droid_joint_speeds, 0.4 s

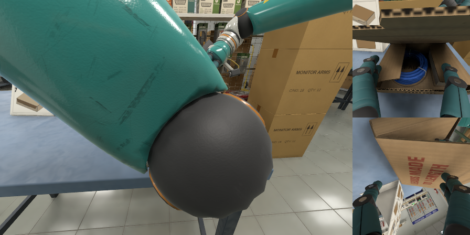R joints 76 70 -75 74 -37 68 35, 523 -234 968, -2 73 -68, -86 33 38, 125, tips 0 -72 146, 12 70 147, -12 70 146. L joints 112 3 -116 104 -159 82 42, 452 -153 922, 88 -30 -37, -35 -93 -8, 126, tips 0 75 146, 12 -74 147, -12 -73 147. Torso joints 482. Base. Head -25 27. Camera 191 -39 1067, 81 -38 -46, -42 -91 0

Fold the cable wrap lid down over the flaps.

[0.00, 0.00, 0.00, 0.00, 0.00, 0.00, 0.00, 0.01, 0.000, 0.000, 0.000, 0.000, 0.000, 0.000, 0.000, 0.000, 0.000, 0.00, 0.01, -0.01, 0.01, -0.01, 0.00, 0.00, 0.00, 0.000, -0.003, 0.002, 0.000, 0.000, 0.000, 0.000, -0.001, -0.002, 0.000, 0.000, 0.000, 0.000, 0.00, 0.00]
